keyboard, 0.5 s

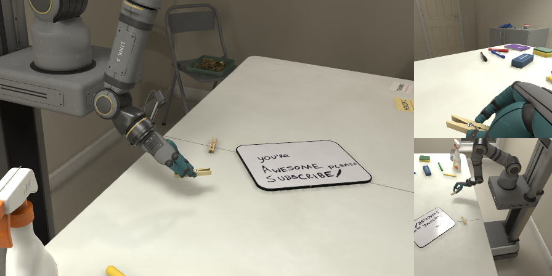R -5 482 801, 69 69 21, 29 0 -96, 4, tips 14 28 104, 13 51 105, 5 37 57. Camera 551, 3 45 89, 100 -6 0

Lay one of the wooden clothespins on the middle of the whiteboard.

> d102 r11 w56 i1 q7 l1 x4
